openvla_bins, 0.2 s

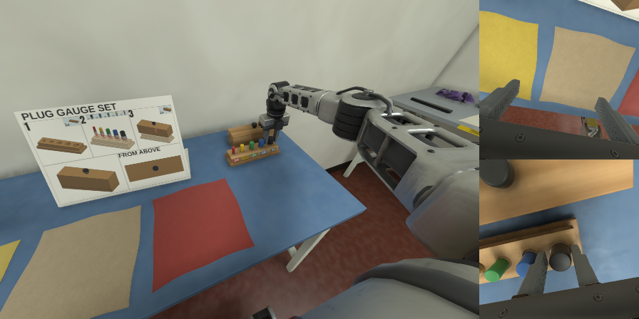R 134 -86 696, -1 71 71, 93 -26 27, 35. L -502 101 249, 0 73 68, 94 -23 25, 110. Base. Head -20 43. Camera 1332, 0 -73 -68

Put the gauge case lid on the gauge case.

129 121 122 128 128 128 81 128 128 128 128 128 128 255 128 128 128 128 128
